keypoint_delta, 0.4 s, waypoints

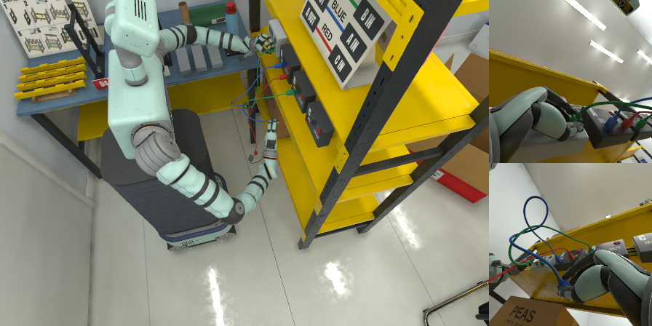R 69 923 728, 11 5 99, 12 -99 4, 9, tips 13 28 105, 18 50 105, 3 50 106. L 70 762 980, 55 0 -83, 0 100 0, 7, tips 14 -29 104, 17 -49 105, 2 -49 105. Base. Camera 1829, -4 86 50, 100 5 0

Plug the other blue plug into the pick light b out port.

R502500502501491500499509500t502520493i499488495m501492497 L496500498500493500500507500t499473487i499519491m502512494 B500500500
